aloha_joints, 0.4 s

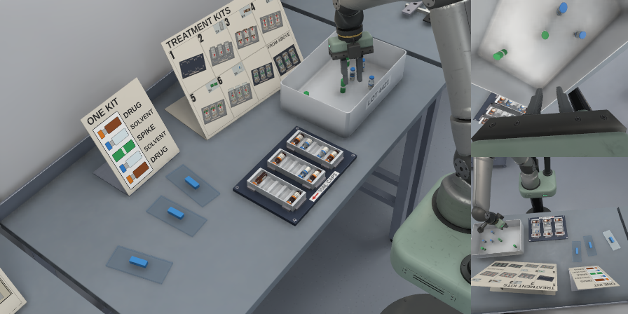R joints 25 28 5 99 0 68 22, 474 -161 133, -22 13 -97, -66 -75 5, 28. Torso joints 525. Camera -238 1083 1312, 48 -50 -72, -77 -64 -6
[0.439, 0.481, 0.085, 1.736, 0.002, 1.183, 0.376, 0.25, 0.525]

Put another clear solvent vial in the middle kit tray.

[0.570, 0.878, 0.111, 1.199, -0.105, 1.698, 0.007, 0.25, 0.525]
